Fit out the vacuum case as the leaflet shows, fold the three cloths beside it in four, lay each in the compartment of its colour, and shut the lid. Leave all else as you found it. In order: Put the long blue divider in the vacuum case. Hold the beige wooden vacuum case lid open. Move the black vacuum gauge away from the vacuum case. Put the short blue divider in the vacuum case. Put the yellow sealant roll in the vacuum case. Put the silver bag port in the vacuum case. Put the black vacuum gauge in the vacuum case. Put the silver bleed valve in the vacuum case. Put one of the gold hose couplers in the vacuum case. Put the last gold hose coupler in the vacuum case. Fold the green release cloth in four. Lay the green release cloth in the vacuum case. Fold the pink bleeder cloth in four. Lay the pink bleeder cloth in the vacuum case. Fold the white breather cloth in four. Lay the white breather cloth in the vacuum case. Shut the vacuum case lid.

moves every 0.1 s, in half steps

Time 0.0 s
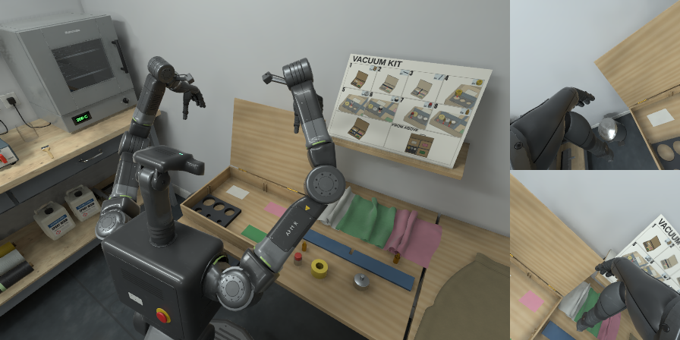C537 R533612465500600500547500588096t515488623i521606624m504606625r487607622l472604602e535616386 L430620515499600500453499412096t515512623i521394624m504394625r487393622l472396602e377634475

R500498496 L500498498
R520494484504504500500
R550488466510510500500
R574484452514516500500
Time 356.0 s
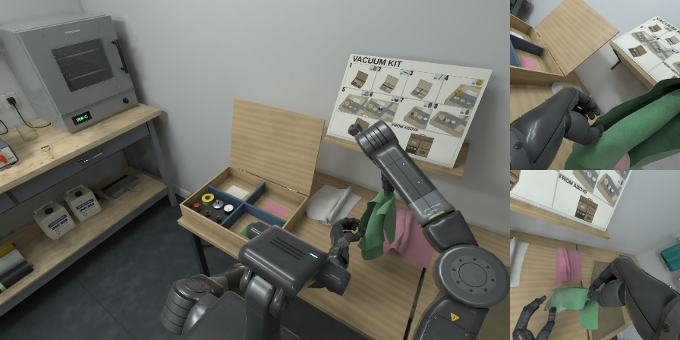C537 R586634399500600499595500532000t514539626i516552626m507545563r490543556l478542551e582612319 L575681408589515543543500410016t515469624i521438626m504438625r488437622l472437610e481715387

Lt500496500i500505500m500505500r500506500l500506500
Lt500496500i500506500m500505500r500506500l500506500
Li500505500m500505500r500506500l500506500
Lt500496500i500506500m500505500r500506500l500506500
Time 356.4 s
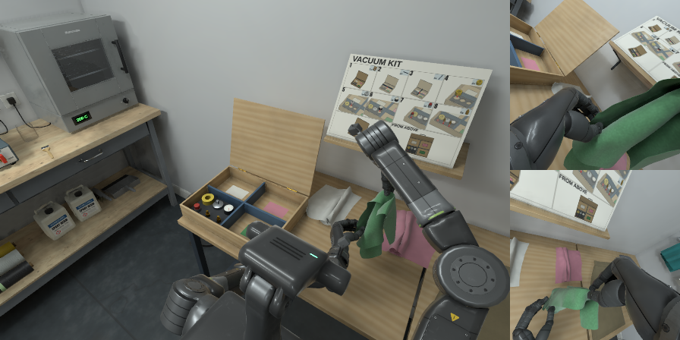C537 R586634399500600499595500532000t514539626i516552626m507545563r490543556l478542551e582612319 L575681408589515543543500410005t515464624i521444626m504444625r488445622l472444610e481715387

Lt500496500i500506500m500505500r500506500l501506499
Lt500496500i500506499m500505500r500506500l501506499
Lt500496500i500507498m500505500r500506500
Lt500496500m500505500
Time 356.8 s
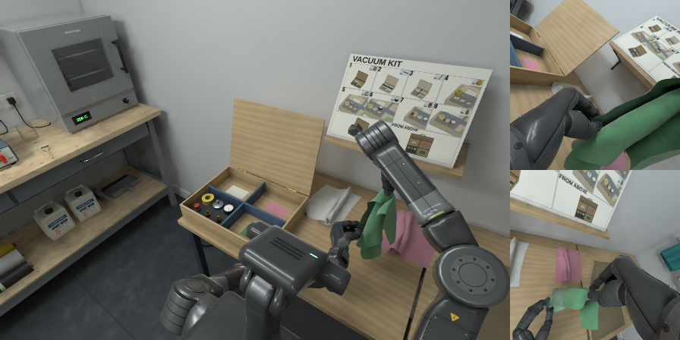C537 R586634399500600499595500532000t514539626i516552626m507545563r490543556l478542551e582612319 L575681408589515543543500410000t515461625i521449625m504450626r487452622l473451609e481715387

Lt500495500m500504500
Lt500493499
Lt501492497m500503498
Lt502481493i499509497m500506497
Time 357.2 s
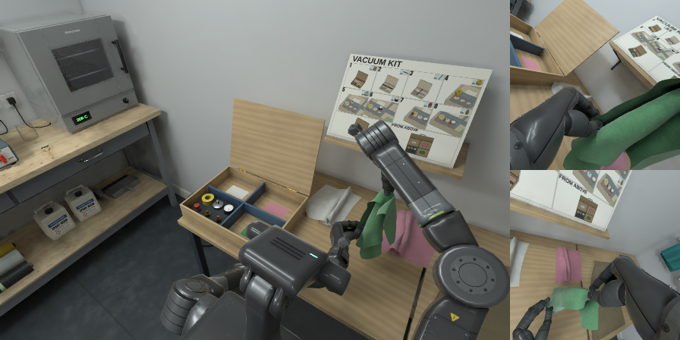C537 R586634399500600499595500532000t514539626i516552626m507545563r490543556l478542551e582612319 L575681408589515543543500410000t515461625i521450625m504451626r488453622l473451609e481715387

Lt504471487i498514494m501509495
L498498498t504469486i498516493m501510495
hold
Lt505470486
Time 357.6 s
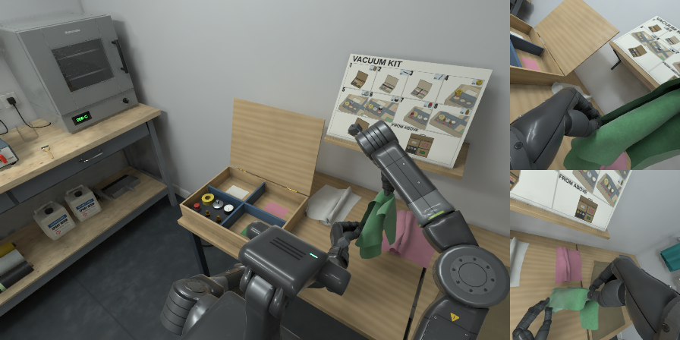C537 R586634399500600499595500532000t514539626i516552626m507545563r490543556l478542551e582612319 L575681408589515543543500410000t515458625i521450625m502453625r488453622l473451609e481715387

hold
hold
hold
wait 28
R498502496500494500500 L486494504504506508500e480490520
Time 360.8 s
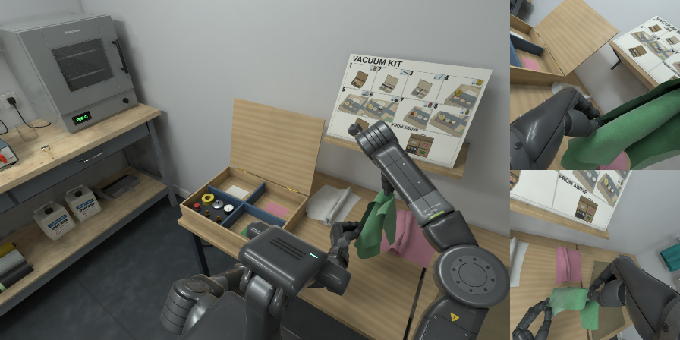C537 R586634399500600499595500532000t514539626i516552626m507545563r490543556l478542551e582612319 L574681408589515543543501410000t515458625i521450626m502454625r488453622l473451609e481715387

R498508492500488500500 L474492506506514518500
R498510492500486500500 L470488508508518522500
R500510492500484500500 L470490506508520522500
R500510492500484500500 L470488508508520524500
